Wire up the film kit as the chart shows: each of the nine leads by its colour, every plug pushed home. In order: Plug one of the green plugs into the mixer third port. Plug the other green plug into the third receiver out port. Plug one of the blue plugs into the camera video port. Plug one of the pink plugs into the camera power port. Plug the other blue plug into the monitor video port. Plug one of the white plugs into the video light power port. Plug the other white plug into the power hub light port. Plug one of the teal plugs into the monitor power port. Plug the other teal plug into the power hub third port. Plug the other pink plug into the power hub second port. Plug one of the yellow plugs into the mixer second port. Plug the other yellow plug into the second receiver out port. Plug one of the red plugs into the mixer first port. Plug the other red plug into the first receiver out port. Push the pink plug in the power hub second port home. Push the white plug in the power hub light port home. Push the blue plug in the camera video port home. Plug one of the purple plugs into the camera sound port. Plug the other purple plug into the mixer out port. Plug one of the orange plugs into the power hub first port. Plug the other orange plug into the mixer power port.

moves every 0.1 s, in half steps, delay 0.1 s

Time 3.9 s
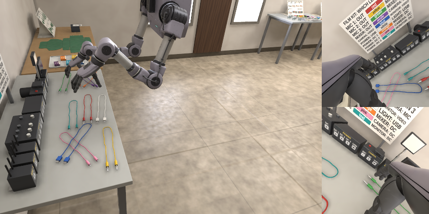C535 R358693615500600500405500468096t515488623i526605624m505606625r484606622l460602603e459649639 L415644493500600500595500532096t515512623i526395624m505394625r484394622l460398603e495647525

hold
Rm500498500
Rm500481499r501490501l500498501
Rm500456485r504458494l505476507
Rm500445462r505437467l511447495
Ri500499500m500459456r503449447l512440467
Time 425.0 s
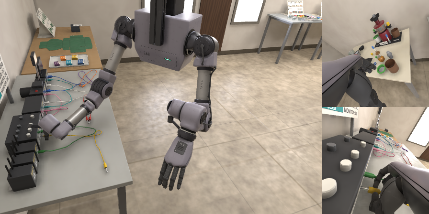C535 R356719479470595499488498599001t515534607i522556609m505545562r488543556l472541551e428656511 L515661380500600500550500586096t515512623i526394624m505394625r484394622l460398603e554663457

R492498498t502510495i499490494
Rt503512494i499488493r500500501
R494500497t503514493i499487492
Rt504516493i499485491
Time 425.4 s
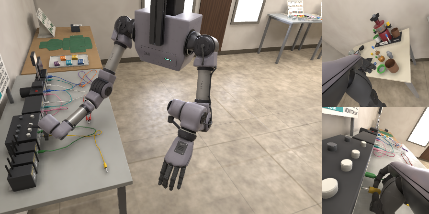C535 R355719479470595499488498599001t515534607i522556609m505545562r488544555l472541551e428656510 L515661380500600500550500586096t515512623i526394624m505394625r484394622l460398603e554663457

R494498497t504517491i499484489
hold
R496498498
R498496501
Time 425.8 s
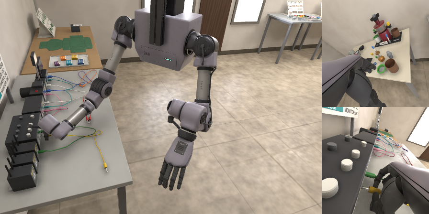C535 R355719479470595499489498599001t515535607i522556609m505545562r488543556l472541551e428656510 L515661380500600500550500586096t515512623i526394624m505394625r484394622l460398603e554663457

R501498502
R502500503
hold
Rt504515492i499485491
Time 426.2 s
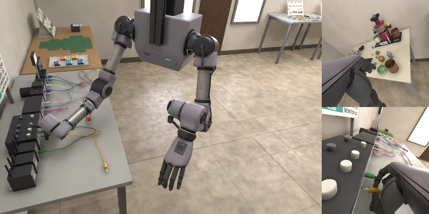C535 R355719480470595499488498599001t515535607i522556609m505545562r488543556l472541551e428657511 L515661380500600500550500586096t515512623i526394624m505394625r484394622l460398603e554663457

Rt503511495i499490494r500500499l500500499
Rt503508497i499492496
Rt503507497i499493497
hold
Ri499493496l500500501
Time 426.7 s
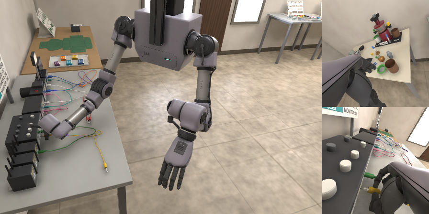C535 R356719480470595499488498599002t516534608i522556609m505545562r488543555l472540550e428657511 L515661380500600500550500586096t515512623i526394624m505394625r484394622l460398603e554663457

R502502499
hold
hold
R500500500
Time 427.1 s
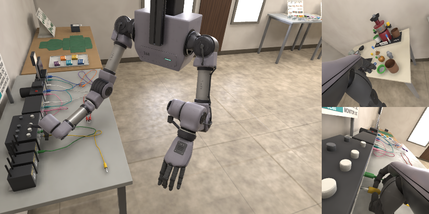C535 R356719480470595499488498599002t516534608i522556609m505545562r488543555l472541551e429657511 L515661380500600500550500586096t515512623i526394624m505394625r484394622l460398603e554663457

hold
hold
R497500499
hold
R495500499
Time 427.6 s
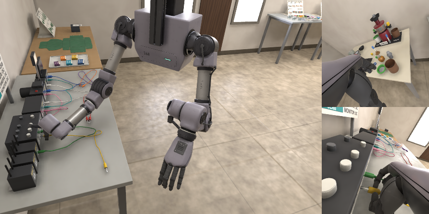C535 R356719480470595499488498599002t516534608i522556609m505545562r488543555l472541551e428656511 L515661380500600500550500586096t515512623i526394624m505394625r484394622l460398603e554663457

R494502497t502510495i499491495r500500501
Rt503512495i499489494m500500501
Rt503514494i499488493
R496498498t504515493i499486492
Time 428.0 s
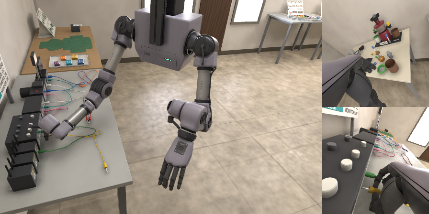C535 R355719479470595499488498599001t515534607i522556609m505545563r488543556l472541551e428656510 L515661380500600500550500586096t515512623i526394624m505394625r484394622l460398603e554663457

Rt504517491i499485490
Ri499484489
R495496496t504517491
R495494496
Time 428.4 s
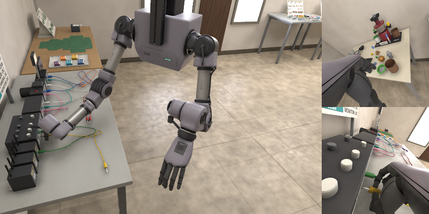C535 R355719479470595499488498599001t515534607i522556609m505545563r488543556l472541551e428656511 L515661380500600500550500586096t515512623i526394624m505394625r484394622l460398603e554663457

R495494496
hold
hold
R496494493
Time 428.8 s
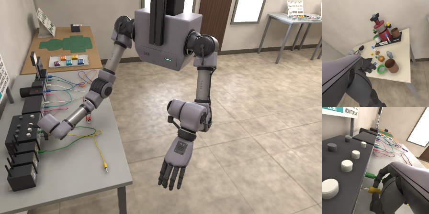C535 R355719479470595499489498599001t515534607i522556609m505545563r488543556l472541551e428656510 L515661380500600500550500586096t515512623i526394624m505394625r484394622l460398603e554663457

R495492491
R493492492
R492494495498498501500
hold
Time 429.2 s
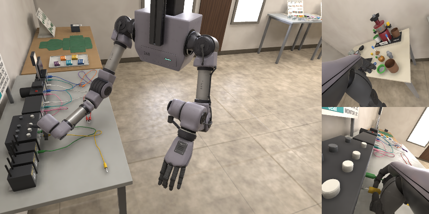C535 R355718479470595499488498599001t515535608i522556609m505545563r488543556l472541551e428656510 L515661380500600500550500586096t515512623i526394624m505394625r484394622l460398603e554663457

R494494494
hold
hold
R491496493
R491498493
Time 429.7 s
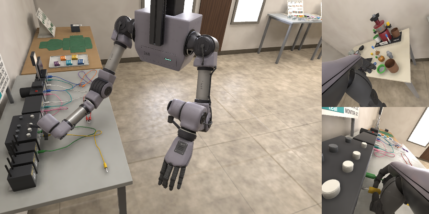C535 R355718479470595499488498599001t515535608i522556609m505545563r488543556l472541551e427656510 L515661380500600500550500586096t515512623i526394624m505394625r484394622l460398603e554663457

R491498493
R491496493
R494496494
hold
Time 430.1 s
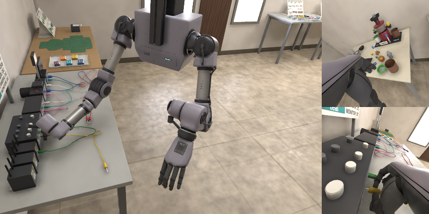C535 R354718479470595498488498599001t515535608i522556609m505545563r488543556l472541551e427655509 L515661380500600500550500586096t515512623i526394624m505394625r484394622l460398603e554663457

hold
R494496494
R492498495
R492496495
R491494493
hold
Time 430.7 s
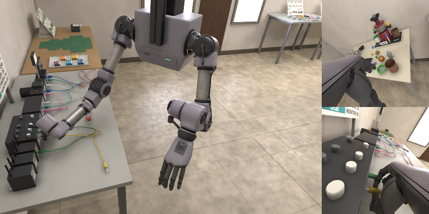C535 R354718479470595498488498599001t515535608i522556609m505545563r488543556l472541551e427655509 L515661380500600500550500586096t515512623i526394624m505394625r484394622l460398603e554663457

hold
hold
R490496494
R487498494t506517490
R486498492
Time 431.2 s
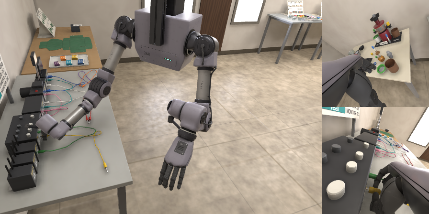C535 R353719479470595499488498599001t514535607i522556609m505545563r488543556l472541551e426654509 L515661380500600500550500586096t515512623i526394624m505394625r484394622l460398603e554663457

R486496492
hold
hold
R486494492
R484494493
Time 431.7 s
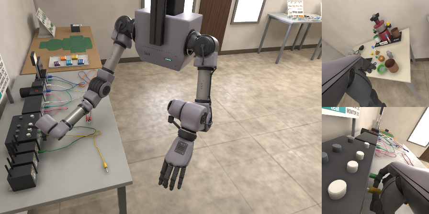C535 R353719478470595499488498599001t515535607i522556609m505545563r488543556l472541551e426654508 L516661380500600500550500586096t515512623i526394624m505394625r484394622l460398603e554663457

R482492492
hold
R490492494
hold
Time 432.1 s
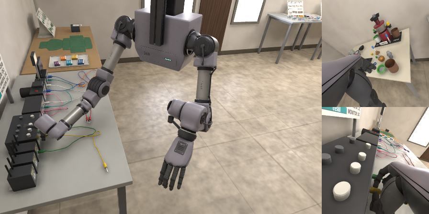C535 R352718478470595498488498599001t515535607i522556609m505545563r488543556l472541551e425653508 L515661380500600500550500586096t515512623i526394624m505394625r484394622l460398603e554664457

hold
R490494494
R487496494
hold
R487494494
hold
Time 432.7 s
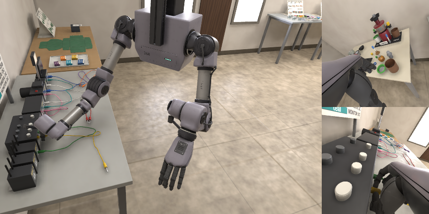C535 R351719478470595498488498599001t515535607i522556609m505545563r488543556l472541551e424652507 L515661380500600500550500586096t515512623i526394624m505394625r484394622l460398603e554663457

hold
hold
R488494495
R487494494
R487494494
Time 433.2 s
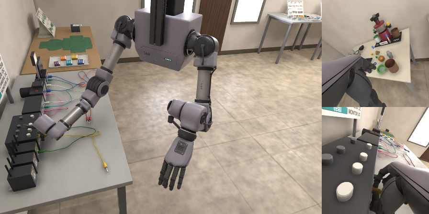C535 R351719478470595498488498599001t515535607i522556609m505545563r488543556l472541551e424652507 L515661380500600500550500586096t515512623i526394624m505394625r484394622l460398603e554663457

R486492492
hold
hold
R488494495
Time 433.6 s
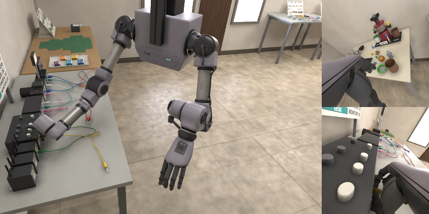C535 R351719478470596499488498599001t515535607i522556609m505545563r488543556l472541551e424651506 L516661380500600500550500586096t515512623i526394624m505394625r484394622l460398603e554663457

R491494496
R494496497
R497498499
R498498501
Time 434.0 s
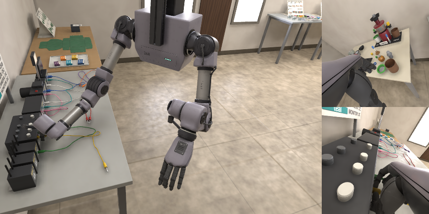C535 R351719478470595498488498599001t515535607i522556609m505545563r488543556l472541551e424652507 L515661380500600500550500586096t515512623i526394624m505394625r484394622l460398603e554663457

R501498502
R501498502
Rt505516492i499485490m500500499
Rt505517491i499484489
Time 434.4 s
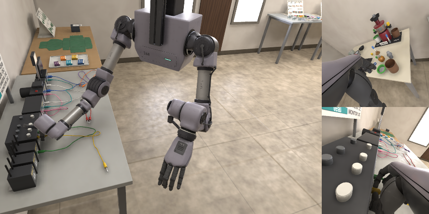C535 R351718478470595498488498599001t516534608i522556609m505545562r488543556l472541551e425653508 L515661380500600500550500586096t515512623i526394624m505394625r484394622l460398603e554663457

Rt505518490i499483489
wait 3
R501498502
R504500502
hold
hold
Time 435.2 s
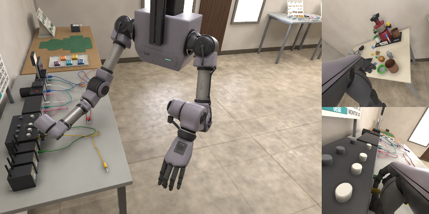C535 R351718478470595498488498599001t516534608i522556610m505545562r488543556l472541551e425653508 L515661380500600500550500586096t515512623i526394624m505394625r484394622l460398603e554663457

R504502502
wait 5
R501500502
hold
hold
hold
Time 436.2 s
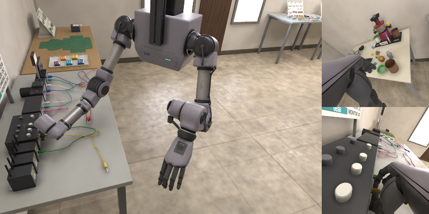C535 R351718478470595498488498599001t516534608i522556610m505545562r488543556l472541551e425653508 L515661380500600500550500586096t515512623i526394624m505394625r484394622l460398603e554663457

R500500500
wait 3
Rt504513493i499488492
Rt501504498i500496498
Rt500499500i500501500
hold
Rt500499500i500501500
Rt500499500
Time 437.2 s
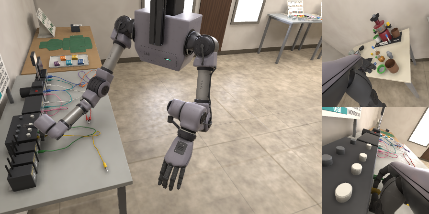C535 R351718478470595498488498599004t515532608i522558610m505545562r488543556l472541551e425653508 L515661380500600500550500586096t515512623i526394624m505394625r484394622l460398603e554663457

Rt500497500i500503500
Rt500496500
hold
Rt501500500i500502500m500499504r500498504l500499503
Rt500502500
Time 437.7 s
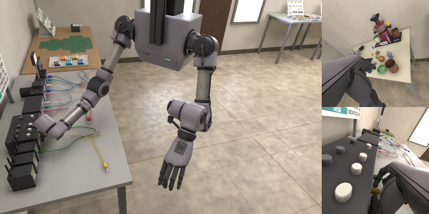C535 R351718478470595498488498599009t516529608i522560610m505545563r488543557l472540552e425653508 L515661380500600500550500586096t515512623i526394624m505394625r484394622l460398603e554663457

Ri500502500l500499502
Ri500502500
hold
Ri500502500
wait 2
R502490503499502503500
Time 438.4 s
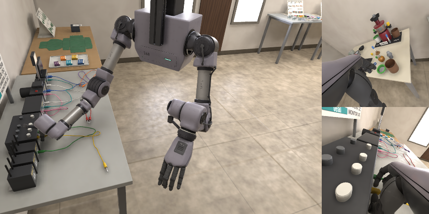C535 R351718478470595498488498599007t515531608i522561609m505544566r488542560l472539554e425653508 L515661380500600500550500586096t515512623i526394624m505394625r484394622l460398603e554663457

R505476504499502505500
R506460503497500506500i500499500m500499503r500500502l500499502
R506446503496498509500m500499505r500499504l500499504
R513446506495492508500t500501500m500500506r500499504l500499504
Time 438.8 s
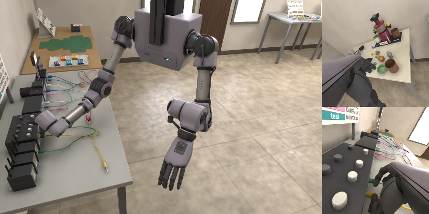C535 R352710479465594496488500599007t515531608i522562609m505543569r489541562l473538556e428657513 L515661380500600500550500586096t515512623i526394624m505394625r484394622l460398603e554663457

R525452511494484506500m500500505r500499503l500499503
R536456518497478502500r500499502l500499502
R541460527501472497500
R536472525506470494500m500500501r500500501l500500501
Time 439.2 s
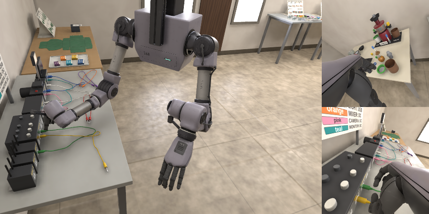C535 R359700482465593488472502596006t516531608i522561609m505543574r489540565l473537559e436665523 L515661380500600500550500586096t515512623i526394624m505394625r484394622l460398603e554663457

R525488523507470491500
R518496519508470490500
R514500520507470491500
R510502517505470492500
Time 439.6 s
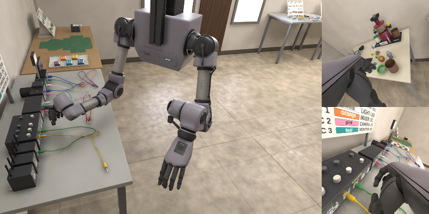C535 R364698487474596486452500588006t516532608i522561609m505543574r489540566l473538559e441669531 L515661380500600500550500586096t515512623i526394624m505394625r484394622l460398603e554663457

R509504516505468492500
R507504512502468496500
R507506512501468497500
R505508513501468497500
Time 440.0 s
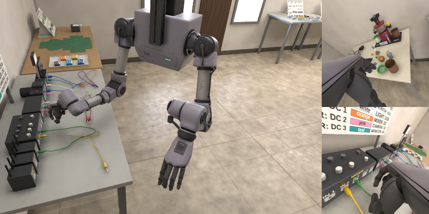C535 R366699489481597483432500573006t516532608i522561609m505543574r489540566l473538559e444671540 L515661380500600500550500586096t515512623i526394624m505394625r484394622l460398603e554663457

R505510513499466498500
R503512512495466499500
R503512512493468500500
R500512512493468500500
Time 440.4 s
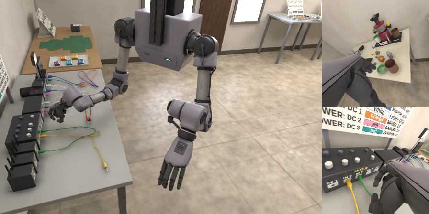C535 R367702492488596476416502554005t516532608i522561609m505543574r489540566l473538559e445672552 L515661380500600500550500586096t515512623i526394624m505394625r484394622l460398603e554663457

R501514509491470501500
R499514510490472499500
R499514510490476499500
R499510505491484501500
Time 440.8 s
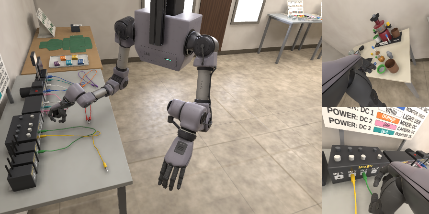C535 R367704493493595469407505537005t516532608i522561609m505543574r489540566l473538559e444671562 L515661380500600500550500586096t515512623i526394624m505394625r484394622l460398603e554663457

R499508503493488500500
hold
hold
hold
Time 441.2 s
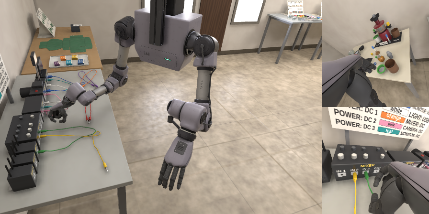C535 R367706494496594465405507530005t516532608i522561609m505543574r489540566l473538559e442670568 L515661380500600500550500586096t515512623i526394624m505394625r484394622l460398603e554663457

hold
B500500501
B498503508
B495508520
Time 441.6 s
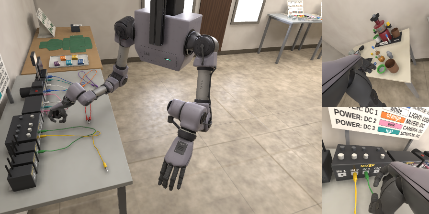C535 R367705493496594465405507529005t516532608i522561609m505543574r489540566l473538559e442670568 L516661380500600500550500587096t515512623i526394624m505394625r484394622l460398603e555663457

R504502500 B491514535
B487518548
B484522559
B482525567
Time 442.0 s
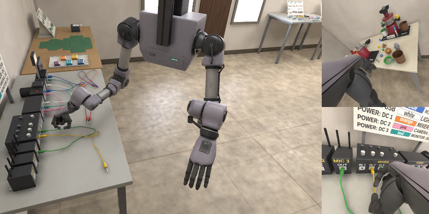C535 R383705474501594465401507516005t516532608i522561609m505543574r489540566l473538559e447670559 L546661383500600500537500593096t515512623i526394624m505394625r484394622l460398603e574663465

B481527571
B481527572
B481526571
B482524566
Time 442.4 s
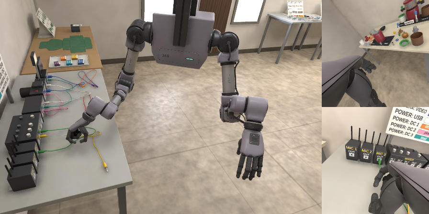C535 R413706450508594466400507495005t516532608i522561609m505543574r489540566l473538559e457670547 L592661396500600500517500599096t515512623i526394624m505394625r484394622l460398603e601663482

B484522559
B487518549
B491514536
B495508521
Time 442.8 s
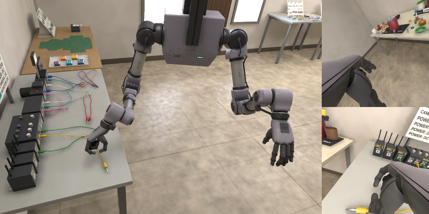C535 R435706439513594468402507481005t516532608i522561609m505543574r489540566l473538559e464670541 L620661410500600500503500600096t515512623i526394624m505394625r484394622l460398603e616663495

hold
hold
R497506499t500499500i500501500 B500500500
R503514501t500495500i500505500
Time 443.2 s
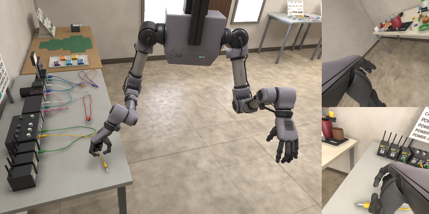C535 R438706437514594468403506478006t516532608i522561609m505543574r489540566l473538559e467670539 L624661412500600500500500600096t515512623i526394624m505394625r484394622l460398603e619663498

R505524504
R502528503
R499536503
R499540503
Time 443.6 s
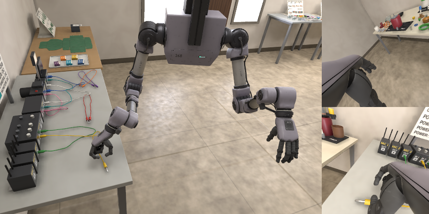C535 R439712437514594468403507478013t516527608i523566609m505543574r489540566l473538559e468670540 L624661412500600500500500600096t515512623i526394624m505394625r484394622l460398603e619663499

R501538502
R501532502501500502500
R501526502
R500518500
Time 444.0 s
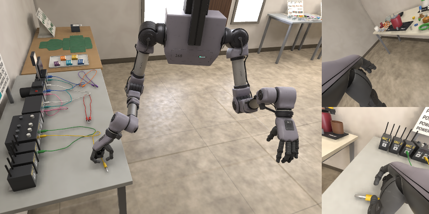C535 R439719438513594468403506478013t515527608i523566609m505543574r489540566l473538559e470671540 L624661412500600500500500600096t515512623i526394624m505394625r484394622l460398603e619663499

R498510501
hold
R500500500
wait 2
R500502500
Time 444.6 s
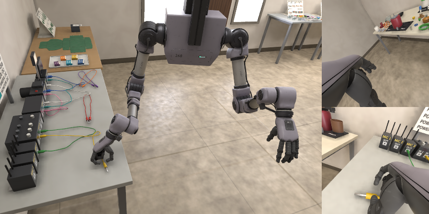C535 R439721438513594468403506478013t515527608i523566609m505543574r489540566l473538559e471671540 L624661412500600500500500600096t515512623i526394624m505394625r484394622l460398603e619663499

R503506501
R504510500
R504512500
R503510501
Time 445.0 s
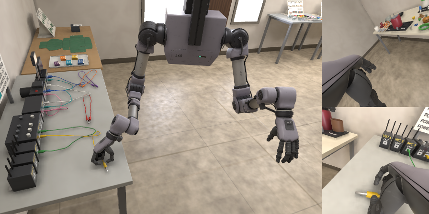C535 R440723438513594468403506478013t515527608i523566609m505543574r489540566l473538559e472671540 L624661412500600500500500600096t515512623i526394624m505394625r484394622l460398603e619663499

R501510502
R501510502
R500508500
R500504500
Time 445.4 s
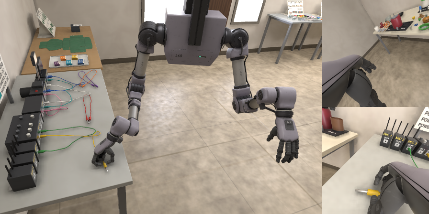C535 R440725438513594468403506478013t515527608i523566609m505543574r489540566l473538559e472671540 L624661412500600500500500600096t515512623i526394624m505394625r484394622l460398603e619663499

R500502500
R501504502
R500504500
R500504500
